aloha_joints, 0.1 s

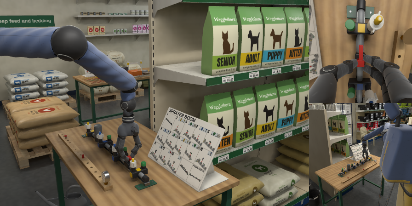R joints 77 105 -108 98 -63 -1 -52, 288 -875 934, -7 1 -100, -69 72 5, 13, tips 0 -18 177, 15 17 179, -15 18 178. Torso joints 898. Base. Camera -946 -1317 1584, 93 23 -28, 24 -97 -1
[1.339, 1.838, -1.887, 1.711, -1.095, -0.023, -0.907, 0.09, 0.000, -0.018, 0.177, 0.015, 0.017, 0.179, -0.015, 0.018, 0.178, 0.898, 0.000, 0.000, 0.000]

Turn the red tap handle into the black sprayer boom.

[1.337, 1.837, -1.890, 1.710, -1.090, -0.023, -0.907, 0.00, 0.000, -0.009, 0.173, 0.015, 0.008, 0.176, -0.015, 0.013, 0.176, 0.898, 0.000, 0.000, 0.000]
